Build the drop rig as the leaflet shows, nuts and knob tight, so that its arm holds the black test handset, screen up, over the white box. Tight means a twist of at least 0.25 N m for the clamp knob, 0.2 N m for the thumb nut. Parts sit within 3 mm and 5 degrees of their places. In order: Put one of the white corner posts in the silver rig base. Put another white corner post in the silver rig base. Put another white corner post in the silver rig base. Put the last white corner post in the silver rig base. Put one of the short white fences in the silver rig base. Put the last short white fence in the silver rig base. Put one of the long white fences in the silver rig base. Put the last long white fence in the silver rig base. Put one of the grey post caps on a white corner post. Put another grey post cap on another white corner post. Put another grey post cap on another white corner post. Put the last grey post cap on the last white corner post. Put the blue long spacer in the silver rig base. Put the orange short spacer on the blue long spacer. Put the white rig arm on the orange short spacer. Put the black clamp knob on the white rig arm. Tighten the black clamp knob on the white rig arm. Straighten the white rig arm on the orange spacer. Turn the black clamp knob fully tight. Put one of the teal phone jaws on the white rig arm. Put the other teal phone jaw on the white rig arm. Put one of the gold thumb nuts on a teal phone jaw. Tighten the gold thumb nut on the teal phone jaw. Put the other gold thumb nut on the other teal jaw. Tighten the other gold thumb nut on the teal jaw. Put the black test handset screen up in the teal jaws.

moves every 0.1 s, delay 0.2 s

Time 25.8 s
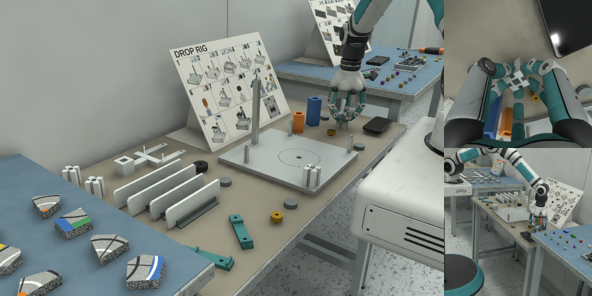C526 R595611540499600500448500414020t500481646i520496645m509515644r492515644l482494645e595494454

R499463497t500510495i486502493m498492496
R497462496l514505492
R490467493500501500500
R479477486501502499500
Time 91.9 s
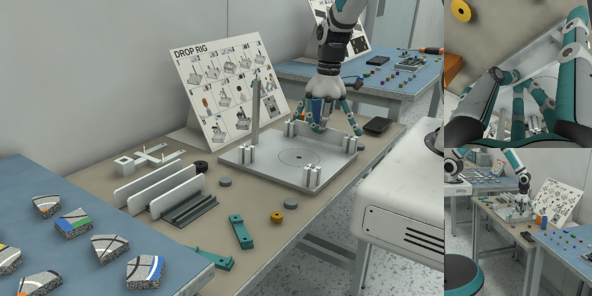C526 R567606499495600495438493422002t500492646i598468641m506508648r495508647l411471645e584470432

R500504499t502522484
Rt502522484
R500500499t503522484
Rt503522484
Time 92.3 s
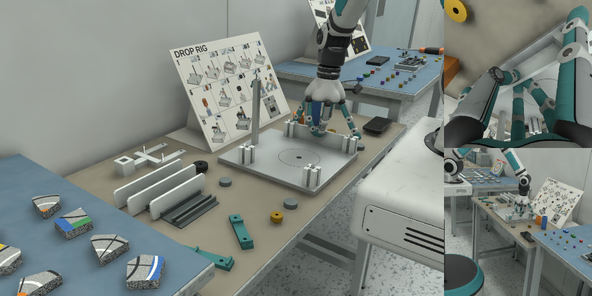C526 R567609499494600494438492422002t500492646i598468641m506508648r495508647l411471645e584472434

Rt503522484
Rt503522484
Rt503522484
R501500499t502517489i501500499m491490493r512482486
Rt501506497m497497498r504493496
Rt500499500i501500500m500501500r500501500
hold
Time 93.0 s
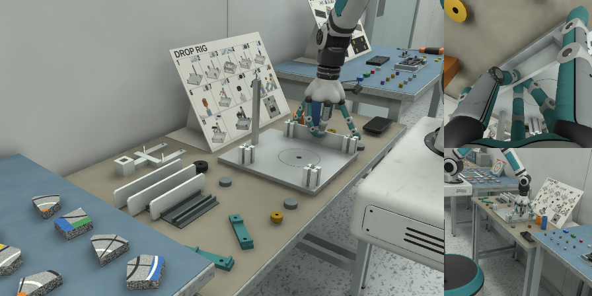C526 R567609499494600494438492422003t500492646i596469643m507508648r495508647l411471645e584472434

Rt500499499m500500499r500500499
Rm500500499r500500499
Rt500497499i500499500m501502499r499501499
Rt500493500i505498497m503505499r496505499l492498496
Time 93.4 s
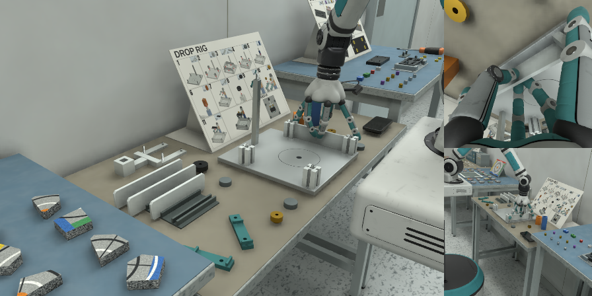C526 R567609499494600494438492422007t500490646i598469641m508510648r494510648l411471645e584472434

R500499499t500487500i509497493m505507499r494507499l487496492
Rt500489501i507498495m505507499r494508500l484495489
Rt500495501i510497491l485495489
Rt500499501l489496491
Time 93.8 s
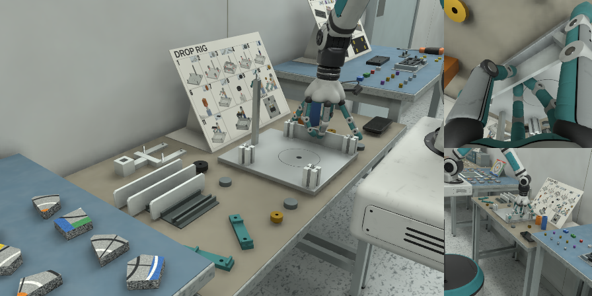C526 R566609499494600494438492422021t500480646i602467639m511514647r490514646l402468641e584472434

Ri506498495r499501500l493498494
Ri505499496l496499497
Ri503499498
hold
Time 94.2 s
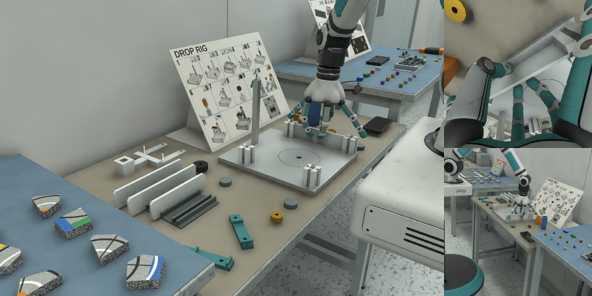C526 R566609499494600494438492422029t500477647i612464630m513518646r487518647l388464630e584472434

hold
R501495499t500499500m500501500r499501500
R501489499
R500481499
R498475498
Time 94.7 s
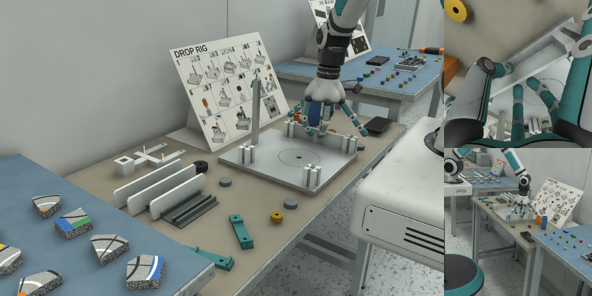C526 R567607499494600494438492422030t500477647i613463629m513519646r486519647l388464630e584471433

R497474495500502499500
R496477490500505499500
R491484482501510499500
R486491474501514499500
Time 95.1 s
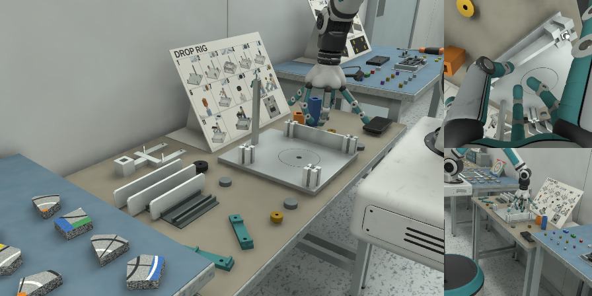C526 R566598497495600495436492423031t500476647i613463629m513519646r486519647l388464630e584467428

R482495470500516499500
R481496469500517499500
R481497469500517498500
R482498468500517498500
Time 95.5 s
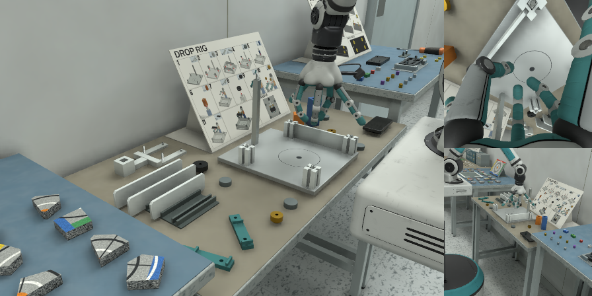C526 R559594487495600497421494438031t500476647i613463629m513519646r486519647l388464630e583462419

R482498468501517499500
R481498467501517499500
R480499468500517499500
R479500470500517499500
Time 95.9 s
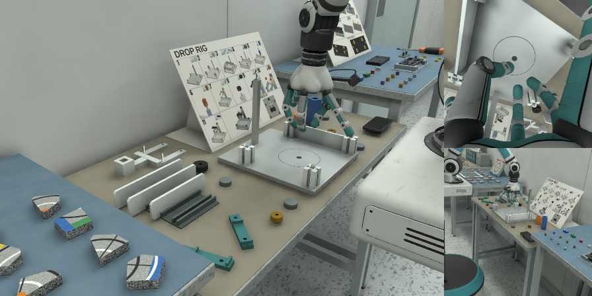C526 R551593473497600499408497461031t500476647i613463629m513519646r486519647l388464630e581458410

R477499471500517499500
R474498471500517500500
R469499472500516502500
R464500474501516504500
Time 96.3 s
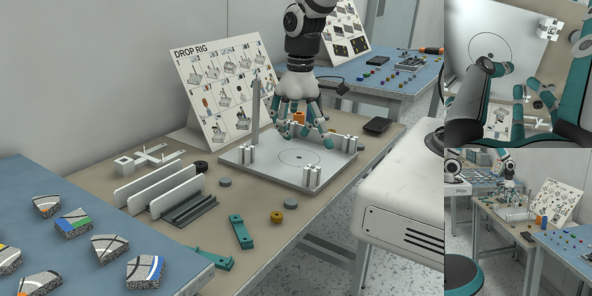C526 R541593460500600500401500486031t500476647i613463629m513519646r486519647l388464630e579456403

R459500475501516504500
R456499476500516504500
R456500477500515505500
R457500478501515505500
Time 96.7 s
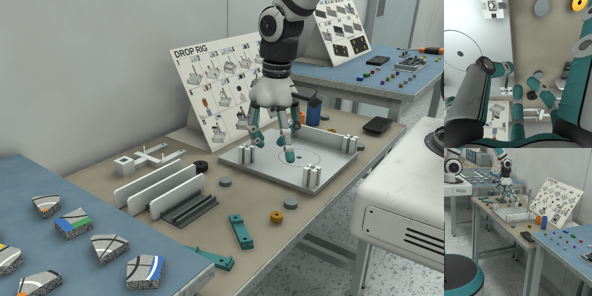C526 R524593448496600503401496510031t500476647i613463629m513519646r486519647l388464630e575455398

R458500479501516505500
R459500479501516505500
R459500478501515505500
R459500477500515505500
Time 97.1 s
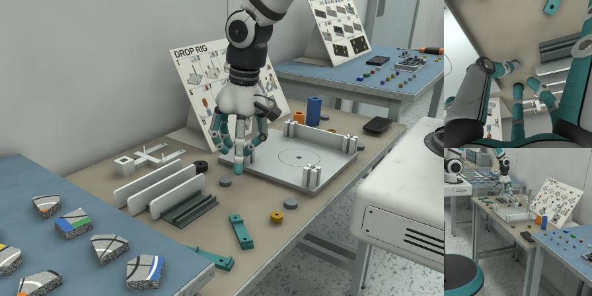C526 R505594439491599506406489533031t500476647i613463629m513519646r486519647l388464630e569456396

R460500477500515505500
R462501478501514504500
R470503483501511503500
R480505490500508503500
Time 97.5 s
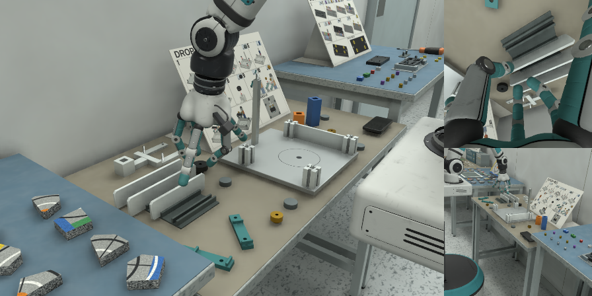C526 R487594429487599510417483553031t500476647i613463629m513519646r486519647l388464630e561459394

R489507497
R495509502
R498510503
R498508503
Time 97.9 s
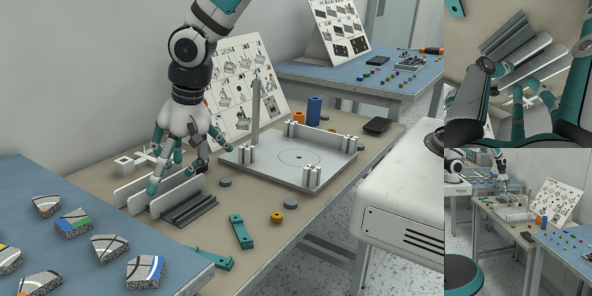C526 R478597425485598512423481561031t500476647i613463629m513519646r486519647l388464630e554462393

R500506502
R501503501
R501501501
hold
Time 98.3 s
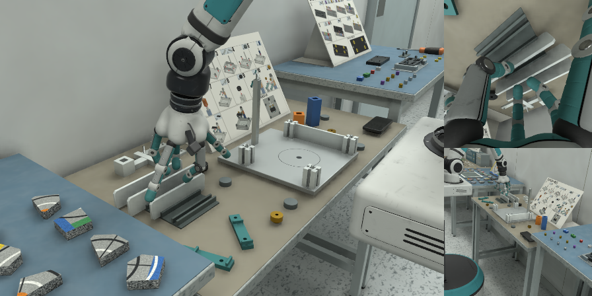C526 R477601426485598512423481560031t500476647i613463629m513519646r486519647l388464630e551464394

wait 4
R502499501
hold
hold
hold
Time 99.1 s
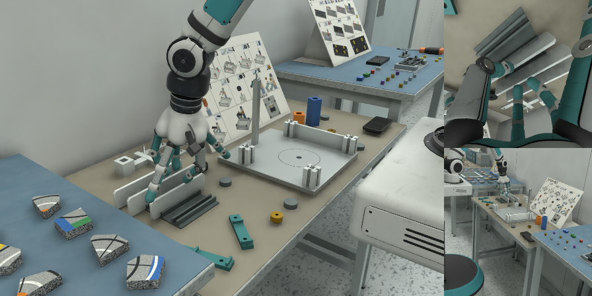C526 R477601426485598512423481560031t500476647i613463629m513519646r486519647l388464630e551464395

R501502500
R501505500
R500509500500501500500
R500513500
R500515500
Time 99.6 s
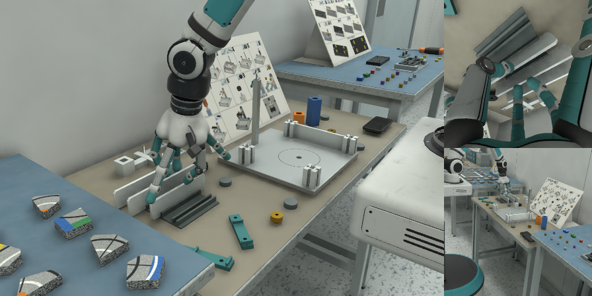C526 R477603426485598512423481560031t500476647i613463629m513519646r486519647l388464630e550464395

R500515500
R500511500
R501507500
R501502500
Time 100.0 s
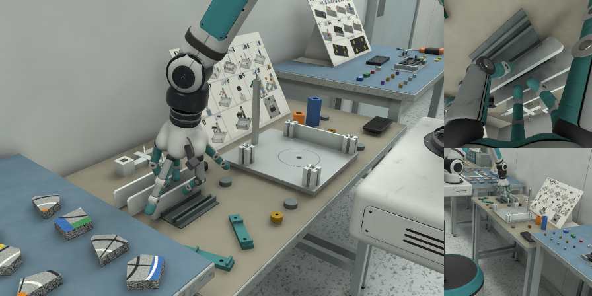C526 R477609426485598512423481561031t500476647i613463629m513519646r486519647l388464630e546468396

hold
hold
Rt500504500m498497500r502497500
Rt500505500m498496500r503496500
Rt500505500m497496500
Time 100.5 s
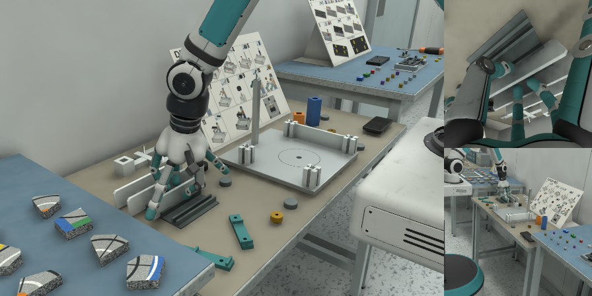C526 R477611426485598512423481561031t500476647i613463629m513519646r486519647l388464630e544469397

Rt500505500m497496500r503496500
Rt500505500m497496500r503496500
Rt500505500m497496500r503496500
Rt500505500m497496500r503496500
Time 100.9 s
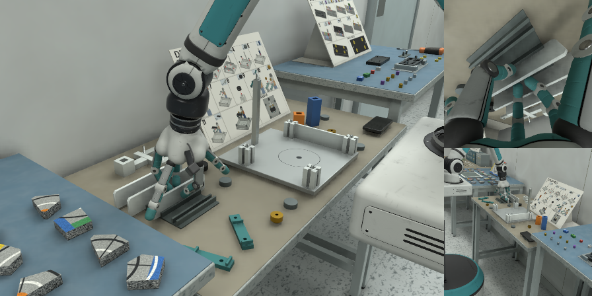C526 R477611426485598512423481561021t500482647i613463629m511515647r489515647l388464630e544469397

Rt500505500m497496500r503495500
Rt500505500m497495500r503495500
Rt500506500m497495500r504495500
Rt500501499m499498499r502498499
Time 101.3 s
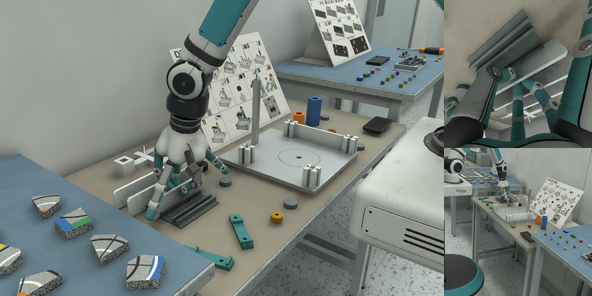C526 R477611426485598512423481561009t500489647i613463629m507510647r492510647l388464630e544469397

Rt500510493i498501502m494492493r506492493l501500501
Rt500519486i496501504m489485487r511485487l504501503
Rt500526481i494502505m486482484r514481484l506502505
Rt500524482i494502505r513482485l506502505
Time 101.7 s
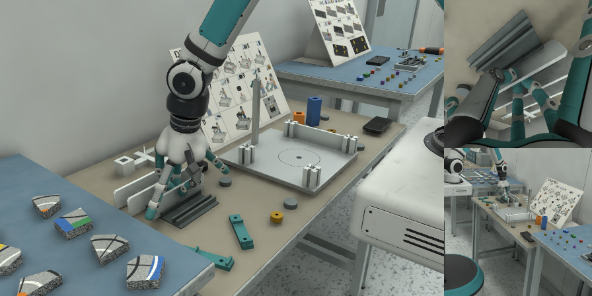C526 R477611426485598512423481561005t500490647i613463629m507509647r493509647l388464630e544469397

Ri492503506l506502505
Rt500523483i495502503l506502505
Rl506502504
Rl506502504
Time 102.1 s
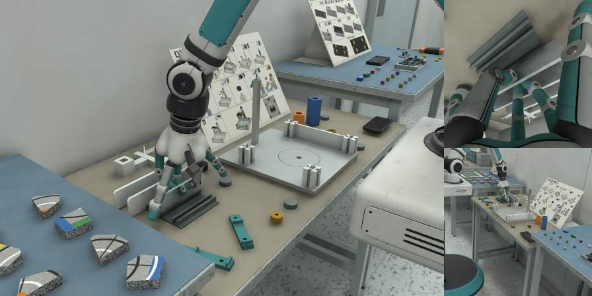C526 R477611426485598512423481561003t500492646i602467638m506508646r494508646l394466635e544469397

Ri503499498l506502504
Rl507502504
R501497500
R501494501
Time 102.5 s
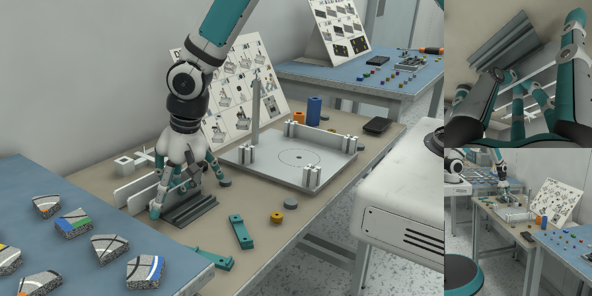C526 R477611426485598512423481561003t500492646i596469642m506508646r494508646l402468641e544469397

R501488501l504501502
R500481500
R500474500
R501468500l503501501
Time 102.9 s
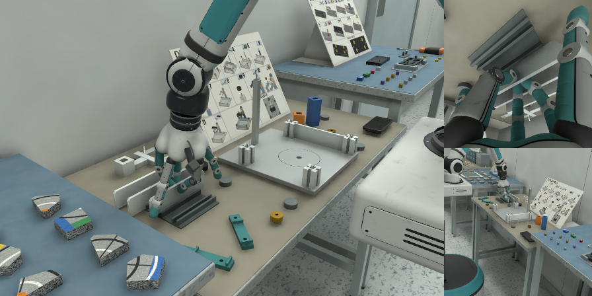C526 R477608426485598512423481561003t500492646i598468641m506508646r494508646l408470644e547466396

R504467501500499499500
R508470501500496499500
R515478502499492498500
R523487505499488497500
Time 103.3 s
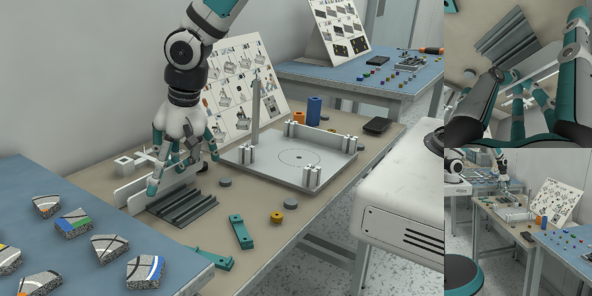C526 R477596426485598512423481561003t500492646i598468641m506508646r494508646l411471645e553462393

R529494507499485496500
R533497508498483495500
R533498507498482495500
R533498507498482495500
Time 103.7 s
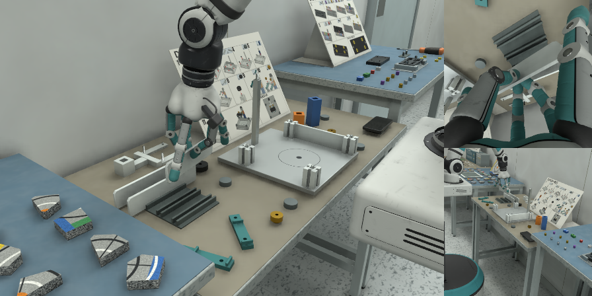C526 R486590428488599509413485547003t500492646i598468641m506508646r494508646l411471645e561458393

R533498507499483495500
R533499509499483495500
R533499510498482495500
R531498510498482496500
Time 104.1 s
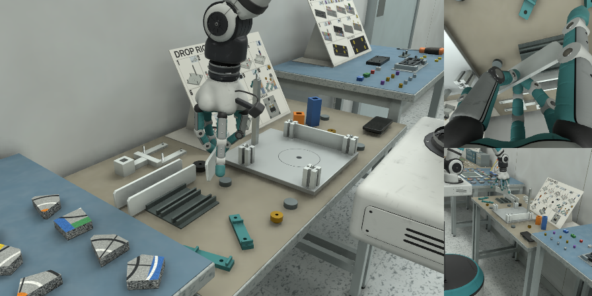C526 R500590431493600503403493522003t500492646i598468641m506508646r494508646l411471645e568456393

R527497511499482498500
R523497511499483500500
R519498512499483502500
R516499513499482503500
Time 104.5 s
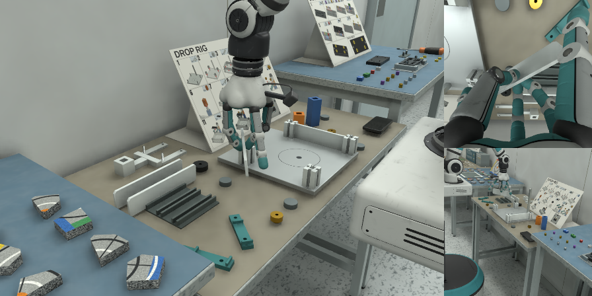C526 R514589436498600500400498492003t500492646i598468641m506508646r494508646l411471645e574454394

R515500513498482503500
R515500513498482503500
R515500513499482503500
R516500513499482503500
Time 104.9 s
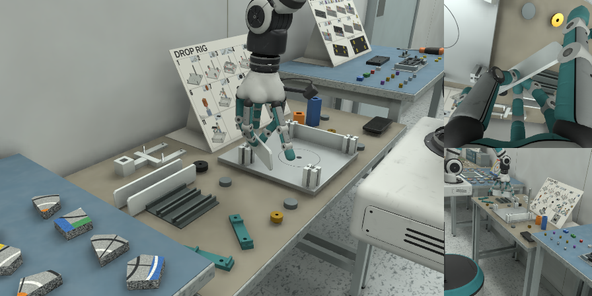C526 R520589441494600496406493466003t500492646i598468641m506508646r494508646l411471645e577454395

R515500513498482503500
R515500514498482504500
R515500513499483504500
R515501512499483503500
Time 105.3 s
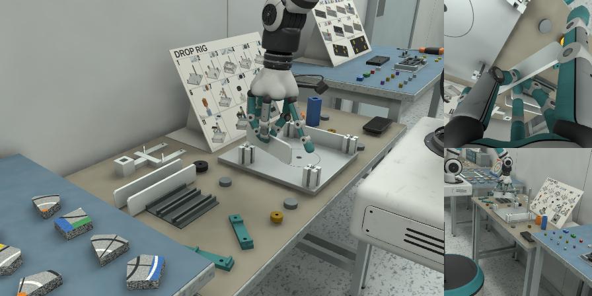C526 R526589446491599492417488445003t500492646i598468641m506508646r494508646l411471645e578454398

R513502512499485503500
R509503512499489502500
R506504510499493501500
R503506508
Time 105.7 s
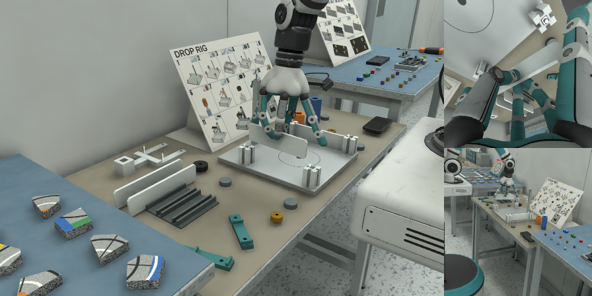C526 R532590453488598486436482426003t500492646i598468641m506508646r494508646l411471645e578456403

R501506506
R501505503
R501504500
R501502499
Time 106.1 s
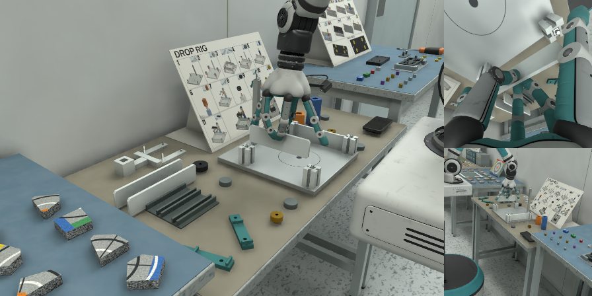C526 R533593456489598485439481423003t500492646i598468641m506508646r494508646l411471645e577457407

R501501500
R501500500
hold
hold
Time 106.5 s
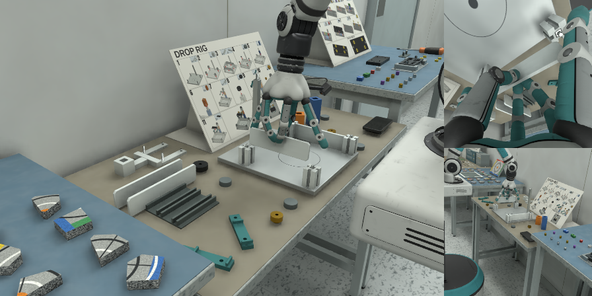C526 R533594456489598485439481423003t500492646i598468641m506508646r494508646l411471645e576457407

hold
R501499500501500500500
R502500500
R502500499502499499500
R501501499503499499500
R501501499
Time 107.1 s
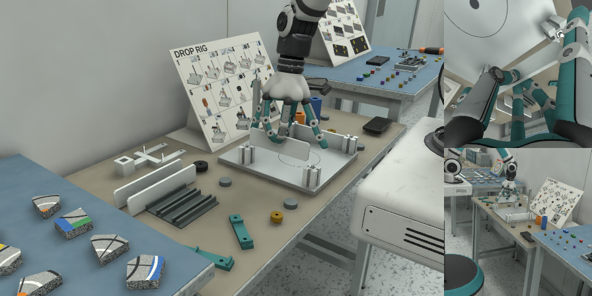C526 R533595456489598486439482423003t500492646i598468641m506508646r494508646l411471645e576457407

R501502500501500499500
R501502500501500499500
R500502499
R501502499t500522484m488482485r513481484
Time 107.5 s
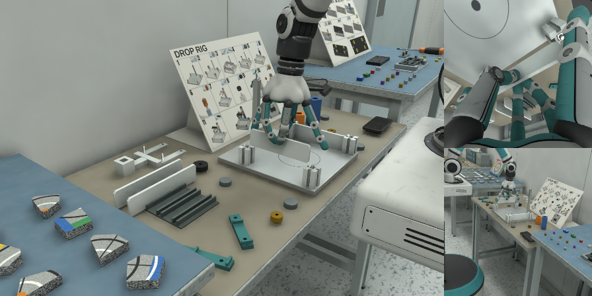C526 R533596456490599489439485422003t500492646i598468641m506508646r494508646l411471645e576457406

R501501500
hold
hold
R501499500
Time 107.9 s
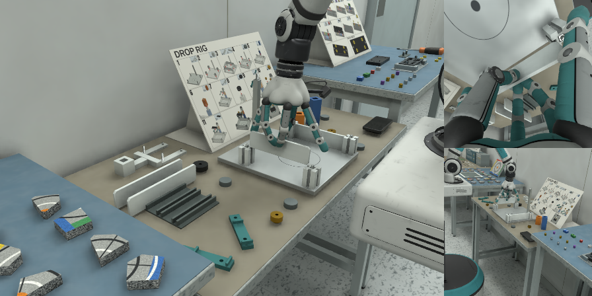C526 R533597456491599489439486422002t500492646i598468641m506508646r494508646l411471645e576458407

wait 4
R501500499501500500500
hold
R500500498501500499500
R500501498501500499500
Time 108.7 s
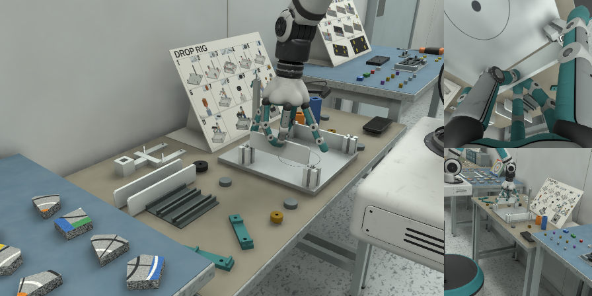C526 R533597456491599490439487422002t500492646i598468641m506508646r494508646l411471645e576458407

hold
R501501499
R501502500
R501503501
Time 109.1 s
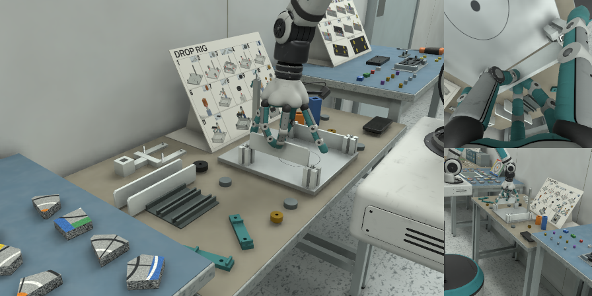C526 R533597455492599491439488422002t500492646i598468641m506508646r494508646l411471645e575458407

R501503501
R501503500
R501503499
R501503499
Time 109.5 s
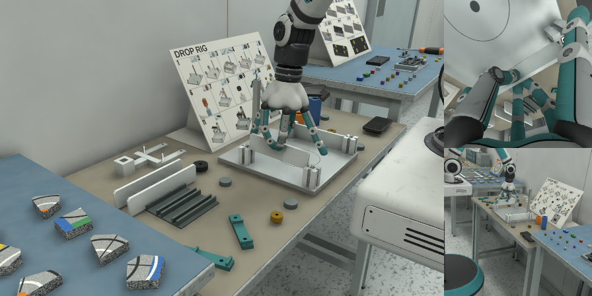C526 R533599456492599491439488422002t500492646i598468641m506508646r494508646l411471645e575458408

R501502499
R501501500
hold
R501500500
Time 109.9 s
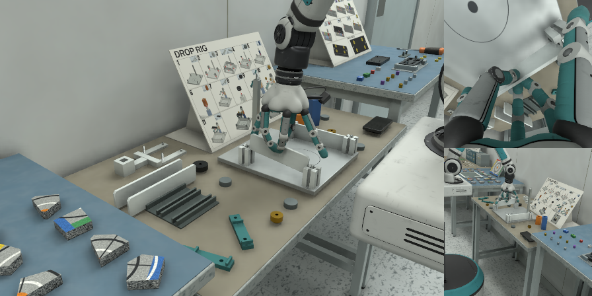C526 R533600455492599491439488422002t500492646i598468641m506508646r494508646l411471645e574458408

hold
Rr512482485
R500499500500500499500
hold
R500499499499500498500
R500498500498500497500
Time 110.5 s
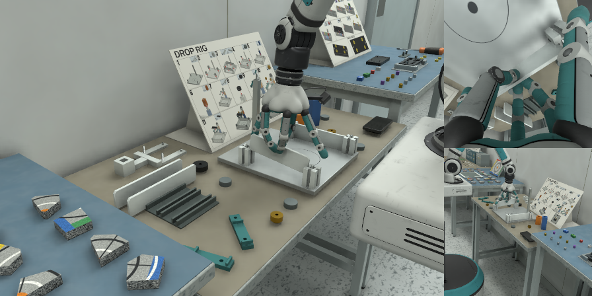C526 R533600455492599491439488422002t500492646i598468641m506508646r494508646l411471645e574459408

R500497500498500497500
R500496500498500497500
R500496500498500496500
R500497500498500496500
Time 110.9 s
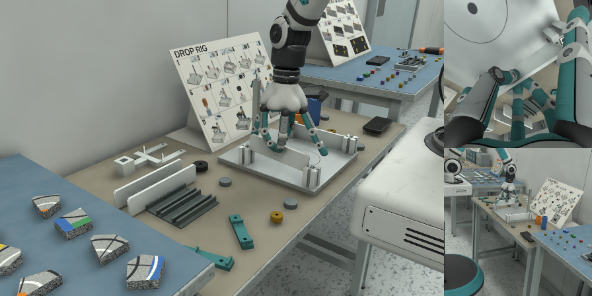C526 R533600455495599490439489422002t500492646i598468641m506508646r494508646l411471645e573459409

R500498500498500497500
R500499500498500498500
R500501500
R501502500
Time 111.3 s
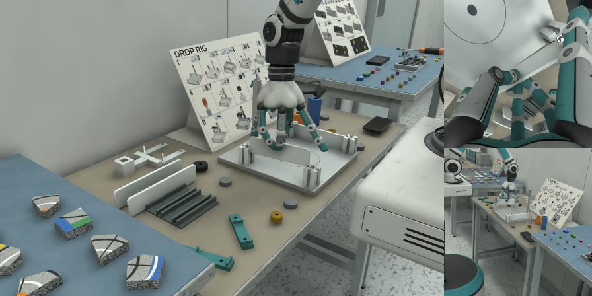C526 R533599455501599486438490422002t500492646i598468641m506508646r494508646l411471645e572460410

R501501499
R501501499
R501501500
R501501500
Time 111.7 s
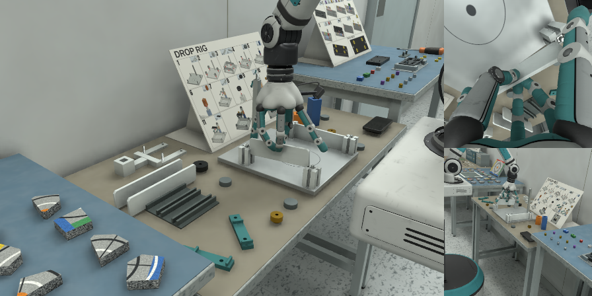C526 R533600455502599486438490422002t500492646i598468641m506508646r494508646l411471645e571460411

hold
hold
hold
hold
R501499500501500501500
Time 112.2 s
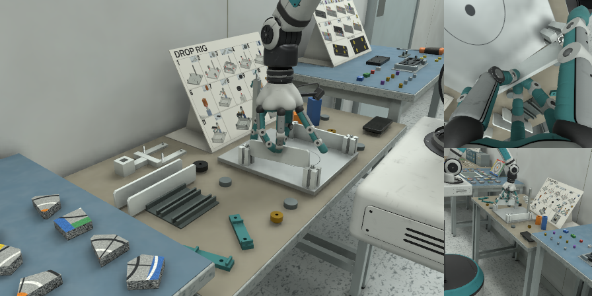C526 R533600455502599486438490422002t500492646i598468641m506508646r494508646l411471645e571461411

R501498500
R501497499502500502500
R501497499502500503500
R502497499502500503500
R502496500503500503500
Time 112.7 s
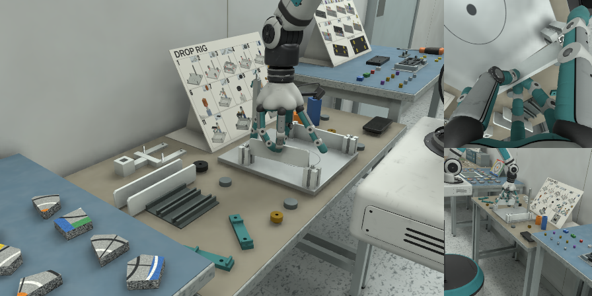C526 R532600455500599487438490422002t500492646i598468641m506508646r494508646l411471645e571460410

R502496499503500503500r511482486
R502497499502500503500
R502498500501500503500
hold
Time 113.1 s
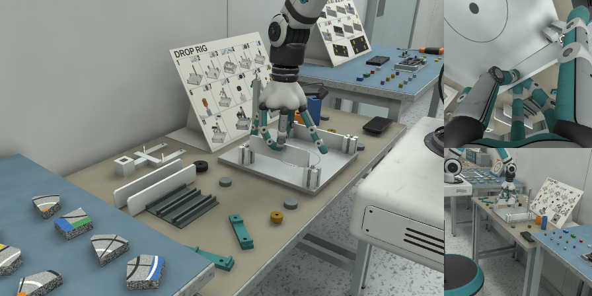C526 R533599455495600492439490422002t500492646i598468641m506508646r494508646l411471645e574458407

R501499500
hold
R501500500
R501500499
hold
